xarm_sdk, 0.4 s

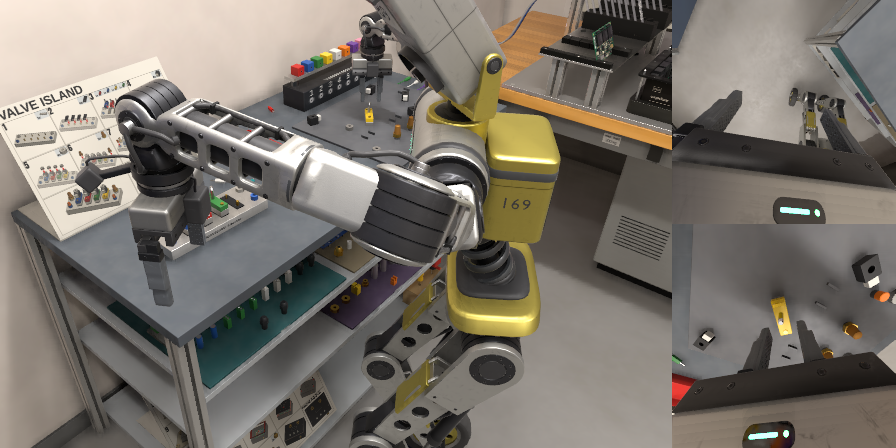R 248 -689 87, 0 0 -100, -99 -16 0, 36. L 385 383 317, 0 0 -100, 0 -100 0, 110. Base. Camera 103 933 805, 12 -80 -59, -99 -15 1
right.set_servo_cartesian([248.2, -689.1, 86.8, 179.8, 0.2, -80.9])
right.set_gripper_position(276)
left.set_servo_cartesian([384.6, 382.7, 316.5, 180.0, 0.0, 0.1])
left.set_gripper_position(850)
base.move(0.0, 0.0, 0.0)

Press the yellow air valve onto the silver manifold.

right.set_servo_cartesian([250.9, -688.1, 58.2, 179.8, 0.2, -80.8])
left.set_servo_cartesian([384.6, 382.7, 316.6, 180.0, 0.0, 0.1])
